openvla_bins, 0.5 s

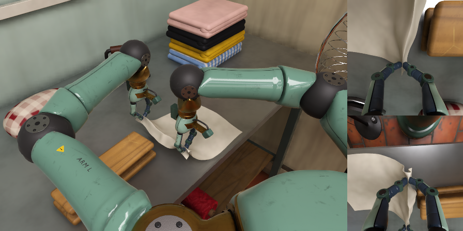R 28 70 637, 1 76 65, -69 48 -55, 0, tips 0 0 96, 0 8 96. L -81 3 719, 1 76 65, -69 48 -55, 0, tips 0 1 96, 0 -9 96. Camera 531, -1 -76 -65

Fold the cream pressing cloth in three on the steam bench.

146 123 146 128 128 128 1 128 128 128 128 128 128 146 123 146 128 128 128 0 128 128 128 128 128 128
